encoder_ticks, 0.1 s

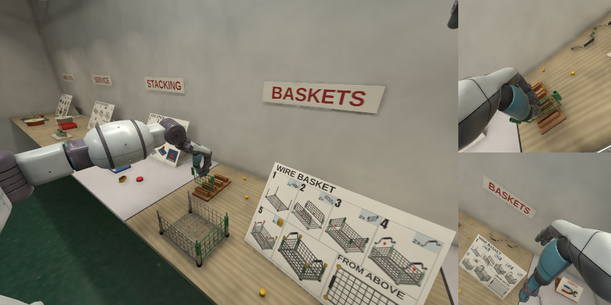R joints 147 28 -61 99 86 -115 68, 601 -33 1482, 0 0 -100, 100 0 0, 119, tips 21 -13 152, 30 130 154, 6 130 155. L joints 86 81 -56 97 78 -57 12, 722 578 980, -1 0 -100, -100 8 1, 0, tips 22 -50 153, 30 -66 154, 6 -66 154. Torso joints 423. Base. Head 36 25. Camera 216 55 1410, 73 54 -42, 59 -81 0
3716,2372,1351,3177,3027,735,2822,119,21,-13,152,30,130,154,6,130,155,3025,2972,1414,3150,2940,1405,2181,0,22,-50,153,30,-66,154,6,-66,154,423,0,0,2048,2460,2327

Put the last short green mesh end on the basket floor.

3716,2372,1351,3178,3027,735,2822,119,21,-13,152,30,130,154,6,130,155,3037,2971,1423,3160,2923,1379,2216,0,22,-57,151,29,-63,153,7,-63,152,424,0,0,2048,2460,2327
